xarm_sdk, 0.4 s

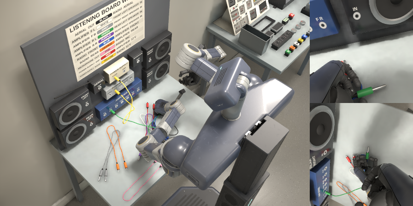R 475 -254 225, 37 93 -5, 3 -7 -100, 12, tips 18 28 107, 18 67 108, 6 43 74, -10 40 66, -21 39 59. L 501 -194 0, 9 -37 -92, -97 -25 0, 12, tips 17 -28 106, 17 -67 108, 6 -44 74, -10 -40 66, -21 -40 59. Base. Camera -272 718 1571, 42 -45 -79, -71 -70 2
right.set_servo_cartesian([475.0, -254.1, 225.1, -93.1, -3.4, -21.7])
right.set_gripper_position(110)
right.move_thumb(17.6, 27.6, 106.8)
right.move_index(17.6, 66.7, 107.7)
right.move_middle(6.3, 43.4, 74.3)
right.move_ring(-10.2, 39.9, 66.0)
right.move_little(-21.2, 39.5, 59.3)
left.set_servo_cartesian([501.5, -194.1, -0.4, 179.8, -22.5, -75.4])
left.set_gripper_position(105)
left.move_thumb(17.1, -28.3, 105.9)
left.move_index(17.2, -66.9, 108.0)
left.move_middle(6.4, -43.5, 74.1)
left.move_ring(-10.1, -40.2, 66.0)
left.move_little(-21.2, -39.6, 59.1)
base.move(0.0, 0.0, 0.0)

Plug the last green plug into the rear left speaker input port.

right.set_servo_cartesian([474.9, -253.9, 225.2, -93.2, -3.4, -21.7])
right.set_gripper_position(111)
right.move_thumb(17.8, 27.2, 106.9)
right.move_index(17.1, 67.1, 107.9)
right.move_middle(6.3, 43.5, 73.7)
right.move_ring(-10.3, 40.1, 65.4)
right.move_little(-20.9, 39.5, 59.3)
left.set_servo_cartesian([501.5, -193.9, -0.4, 179.9, -22.5, -75.5])
left.set_gripper_position(40)
left.move_thumb(18.1, -32.3, 106.8)
left.move_index(17.4, -60.8, 108.1)
left.move_middle(5.7, -43.1, 74.1)
left.move_ring(-10.1, -40.1, 65.8)
left.move_little(-20.9, -39.6, 59.2)
base.move(0.1, 0.0, 0.0)
